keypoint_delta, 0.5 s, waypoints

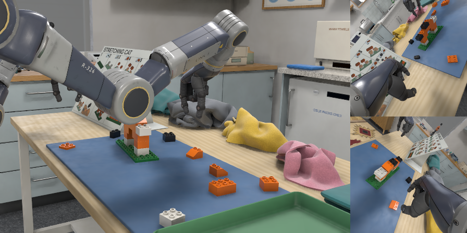R 49 204 1000, 0 100 0, -52 0 85, 26, tips 15 18 124, 15 75 125, 6 44 74, -10 40 66, -21 39 59. L -329 216 1221, 1 100 0, -100 1 0, 25, tips 15 -19 124, 15 -75 125, 6 -44 74, -10 -40 66, -21 -39 59. Base. Camera 338, 0 22 98, 100 -2 0

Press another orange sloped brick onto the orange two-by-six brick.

R512581498504500498495500503t500501500i499500500m500500500r500500500l500500500 L500500500505500500496500500t501500500i500500500m500500500r500500500l500500500 B500500500
